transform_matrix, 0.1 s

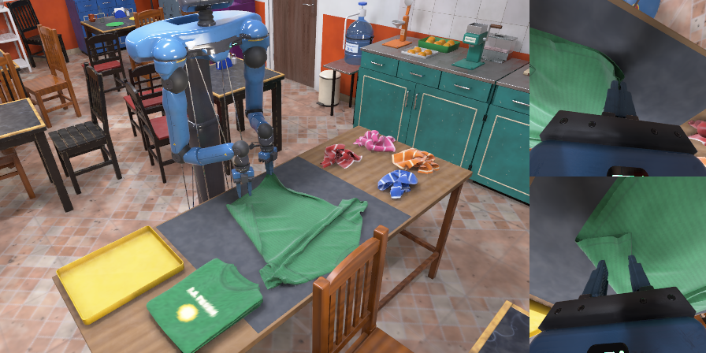R 348 -94 895, 9 -5 -99, 45 89 -1, 38. L 272 125 880, 10 2 -100, -22 98 0, 3. Base. Camera 1562 -952 1981, -65 52 -56, 65 76 -3
right matrix: -0.888 0.451 0.091 0.348 0.448 0.892 -0.055 -0.094 -0.106 -0.007 -0.994 0.895; gripper: 0.038
left matrix: -0.971 -0.219 0.098 0.272 -0.218 0.976 0.018 0.125 -0.099 -0.004 -0.995 0.880; gripper: 0.003
base: 0.000 0.000 0.000

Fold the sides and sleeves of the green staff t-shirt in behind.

right matrix: -0.888 0.451 0.091 0.348 0.448 0.893 -0.049 -0.076 -0.103 -0.002 -0.995 0.872
left matrix: -0.982 -0.159 0.101 0.263 -0.158 0.987 0.015 0.152 -0.102 -0.002 -0.995 0.863; gripper: 0.000
